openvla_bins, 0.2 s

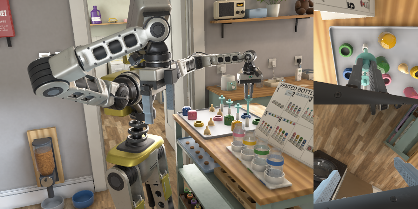R 10 19 749, 6 96 28, 48 -28 84, 110. L 486 -46 1518, 7 96 28, -100 7 -1, 14. Base. Camera 598, -6 -96 -28

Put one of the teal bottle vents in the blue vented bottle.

128 128 128 128 128 128 255 123 114 95 128 126 128 0 128 128 128
